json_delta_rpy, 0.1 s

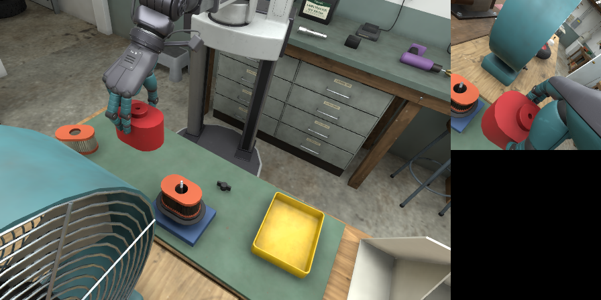R 719 -12 230, 0 0 -100, 97 -24 0, 66, tips 15 6 122, 24 87 123, 7 86 123, -8 29 64, -17 31 56. Camera 1111 240 610, -70 -10 -71, -28 95 13

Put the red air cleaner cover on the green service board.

{"arm": {"position": {"x": -5.7, "y": -11.9, "z": -5.8}, "grip": 0.55}}
